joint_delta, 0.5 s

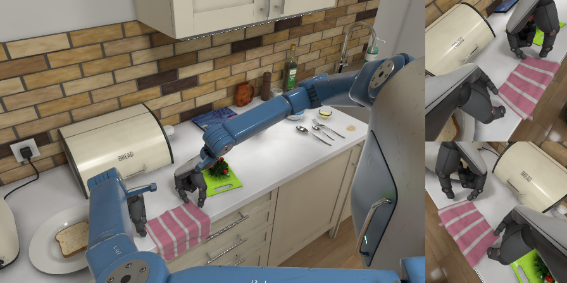R joints 25 62 -49 118 36 -69 75, 602 -333 937, -13 21 -97, 93 -32 -20, 23, tips 21 36 177, 21 98 178, 9 62 106, -14 57 94, -30 55 85. L joints 72 2 -96 58 92 -51 -14, 741 -193 937, -20 13 -97, -35 92 20, 23, tips 21 -35 177, 21 -97 178, 9 -62 106, -14 -57 93, -30 -55 85. Torso joints 567. Camera 370 439 1765, 16 -80 -58, -98 -19 -2

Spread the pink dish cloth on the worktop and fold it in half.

R505502502480516510483503t500500500i498506501m500500499r500500500l500500500 L496475506457507491480503t500500500i499494501m500500500r500500500l500500500
